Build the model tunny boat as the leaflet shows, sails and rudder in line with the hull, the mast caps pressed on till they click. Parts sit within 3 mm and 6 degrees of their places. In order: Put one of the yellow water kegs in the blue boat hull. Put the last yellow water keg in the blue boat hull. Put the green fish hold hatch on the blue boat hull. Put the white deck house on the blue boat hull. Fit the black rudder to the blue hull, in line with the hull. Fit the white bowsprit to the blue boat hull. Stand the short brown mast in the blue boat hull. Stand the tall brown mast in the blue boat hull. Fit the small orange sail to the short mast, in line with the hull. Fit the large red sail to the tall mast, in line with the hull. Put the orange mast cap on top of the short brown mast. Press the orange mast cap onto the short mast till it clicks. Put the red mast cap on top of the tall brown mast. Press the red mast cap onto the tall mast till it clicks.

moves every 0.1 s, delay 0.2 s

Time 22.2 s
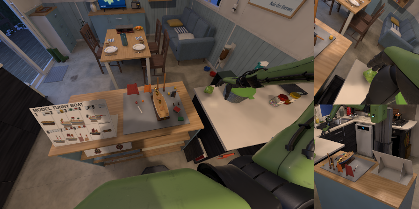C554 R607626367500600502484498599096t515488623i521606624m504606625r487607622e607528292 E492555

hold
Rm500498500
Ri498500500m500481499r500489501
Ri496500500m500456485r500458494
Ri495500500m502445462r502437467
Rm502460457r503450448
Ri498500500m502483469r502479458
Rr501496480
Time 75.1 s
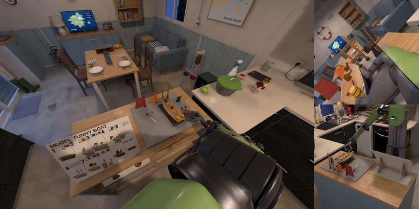C549 R562668366403520517518504598028t515517625i515576626m507544574r490540566e586610287 E463549

hold
R502502503499501496500t500497500i500503500
R505505507498503492500t500490500i500510500
R508507512498504488500t500491500
R509508515497505485500
R511510516497506482500
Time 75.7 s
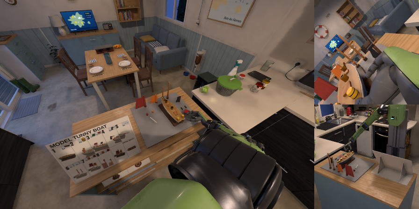C549 R563669367405525519520505598034t515514625i515580626m507544574r490540566e588608287 E463549

R512511515496507481500
R512511514496507482500
R510510513497508482500
R510510512497508482500
R510509510496508482500
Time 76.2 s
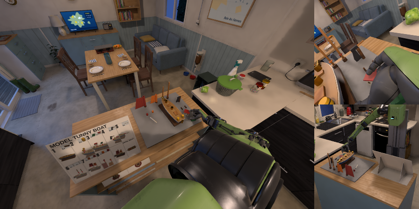C549 R569675375419553526532503595042t515508625i515586626m507544574r490540566e592603287 E463549

R509508509496509482500
R508507508496510483500
R507506507496511484500
R505505505496511484500
R502503504496512485500
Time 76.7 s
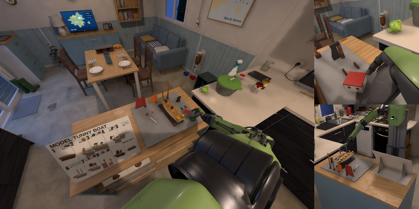C549 R575680380444576532546497589042t515508625i515586626m507544574r490540566e594600288 E463549

R500502502495513486500
R497500500495514487500
R495499498494515488500
R495498498494516489500
R497498497493515490500
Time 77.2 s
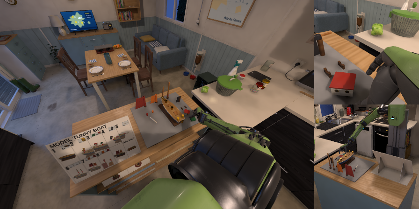C549 R577682382473590534563489577042t515508625i515586626m507544574r490540566e592603288 E463549

R500497497492515490500
R502496497491515490500
R502496497490515491500
R503496497489514492500
R503497497488514493500
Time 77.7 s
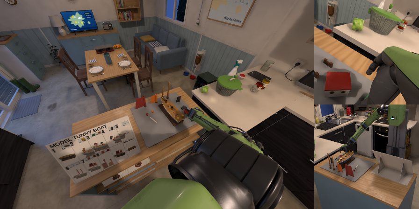C549 R576681381499597525579486559042t515508625i515586626m507544574r490540566e584609292 E463549

R504497497487514494500
R503498497486513495500
R502498497485512496500
R500498496484511498500
R498498496485510499500
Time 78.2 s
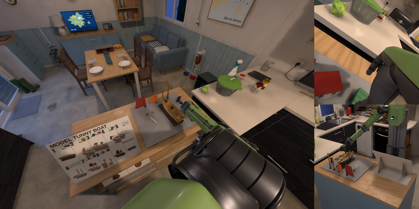C549 R578680379513599502590487541042t515508625i515586626m507544574r490540566e572614300 E463549

R496499495488508500500
R497499495492505501500
R498498497496502500500
hold
hold
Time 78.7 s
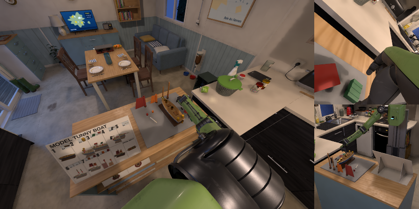C549 R577679376513597477596494529042t515508625i515586626m507544574r490540566e561613310 E463549

hold
R502506501500500501500
R504513502500500502500
R504517501500499503500
R503518500
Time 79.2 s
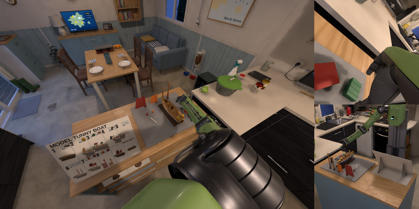C549 R577679376512596476596495528042t515508625i515586626m507544574r490540566e560612311 E463549

R502516498501499502500
R501512498501499501500
R501507498
hold
R500500500500500500500
